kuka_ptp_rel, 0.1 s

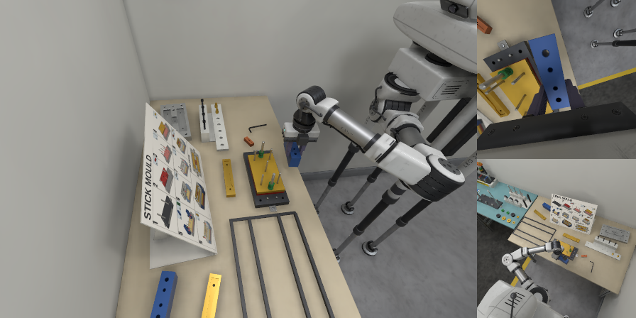R joints -74 96 76 129 76 98 42, 593 56 967, -1 0 -100, -99 15 1, 35. Torso joints 613. Base. Camera 924 589 1564, -15 -65 -74, -98 17 5

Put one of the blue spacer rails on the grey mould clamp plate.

PTP_REL {A1 0.52, A2 2.36, A3 -1.58, A4 -1.50, A5 -2.42, A6 0.40, A7 6.08}
GRIP(1.4)
